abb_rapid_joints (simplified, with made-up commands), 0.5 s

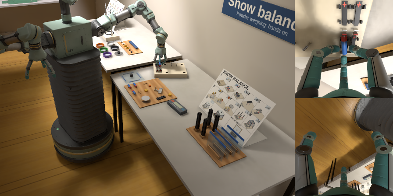R joints 124 68 -93 124 -113 134 100, 339 -328 304, 0 0 -100, 0 100 0, 142, tips 0 -82 147, 71 41 147, -71 41 147. L joints -21 112 -20 95 -89 63 -115, 310 618 61, -9 7 -99, -13 -99 -5, 27, tips 0 23 146, 18 -11 146, -17 -10 147. Torso joints 284. Base. Camera 1681 -693 1029, -62 53 -58, 64 77 2
T_ROB_R: MoveAbsJ [123.8,67.5,-93.0,123.7,-112.8,134.2,100.0], v10, fine, tool0;
T_ROB_R: g_MoveTo 142.1;
T_ROB_R: Set_thumb [0.0,-81.8,146.7];
T_ROB_R: Set_index [70.7,40.8,146.7];
T_ROB_R: Set_middle [-70.7,40.8,146.7];
T_ROB_L: MoveAbsJ [-20.9,112.2,-19.9,94.6,-88.6,62.9,-115.2], v10, fine, tool0;
T_ROB_L: g_MoveTo 27.3;
T_ROB_L: Set_thumb [0.0,23.3,146.4];
T_ROB_L: Set_index [18.4,-10.9,146.4];
T_ROB_L: Set_middle [-17.4,-10.3,146.5];
Set_torso [284.4];
Set_base [0.0,0.0,0.0];

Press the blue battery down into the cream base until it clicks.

T_ROB_R: MoveAbsJ [123.7,67.5,-93.0,123.6,-112.8,134.2,100.0], v10, fine, tool0;
T_ROB_L: MoveAbsJ [-12.8,111.6,-23.5,95.1,-84.6,62.8,-118.7], v80, fine, tool0;
T_ROB_L: g_MoveTo 10.8;
T_ROB_L: Set_thumb [0.0,13.9,146.4];
T_ROB_L: Set_index [11.3,-6.1,146.5];
T_ROB_L: Set_middle [-10.3,-6.1,146.6];
Set_base [0.0,0.1,0.0];
